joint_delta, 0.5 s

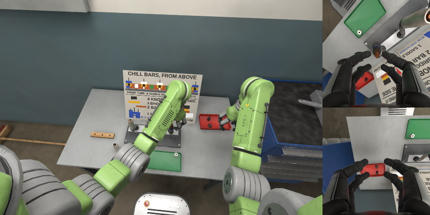R joints 13 -22 80 56 117 151 14, 464 -284 1042, 0 0 -100, -1 100 0, 35, tips 18 -26 146, 18 26 146, -18 26 146, -18 -25 146. L joints -29 8 39 64 124 143 21, 490 -31 981, 0 0 -100, 67 75 0, 23, tips 19 20 147, 18 -20 147, -18 -20 147, -18 19 147. Torso joints 831. Base. Head 5 55. Camera 105 5 1667, 57 5 -82, 9 -100 0

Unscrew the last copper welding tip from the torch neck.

R500500500500500500500501t500500500i500500500m500500500r500500500 L494477539479513487300499t500500500i500500500m500500500r500500500 B500500500 E500500
